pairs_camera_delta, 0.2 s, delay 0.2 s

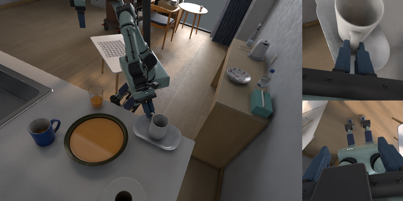R -381 -435 974, -15 70 70, -34 -70 63, 94. L -2 68 838, 29 95 13, -81 32 -50, 14. Camera 710, 15 -70 -70

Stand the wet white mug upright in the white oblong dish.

R: position x=+0 y=+0 z=+0 | L: position x=-1 y=+4 z=+5 rotation rx=-0.5 ry=+0.3 rz=-0.4 grip=-14
